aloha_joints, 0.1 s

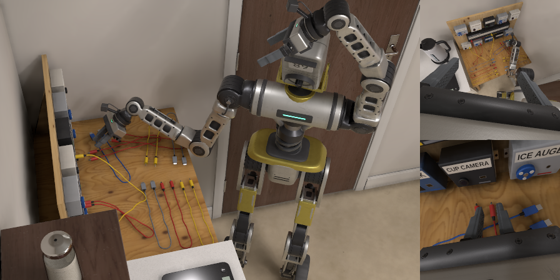R joints 0 15 94 100 28 -76 -36, 119 -715 59, 43 -61 -66, -82 -57 0, 24. L joints 155 1 -85 37 -22 93 -25, 273 -103 735, 4 -75 -67, -99 6 -12, 110. Torso joints 473. Base. Camera 1516 1 1646, -69 -14 -71, -24 97 5
[2.707, 0.011, -1.490, 0.644, -0.382, 1.621, -0.433, 1.00, 0.003, 0.260, 1.636, 1.748, 0.485, -1.321, -0.633, 0.22, 0.473, 0.000, 0.000, 0.000]

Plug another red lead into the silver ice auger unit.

[2.707, 0.011, -1.490, 0.644, -0.382, 1.621, -0.433, 1.00, 0.003, 0.259, 1.629, 1.721, 0.481, -1.299, -0.642, 0.22, 0.473, 0.000, 0.000, 0.000]
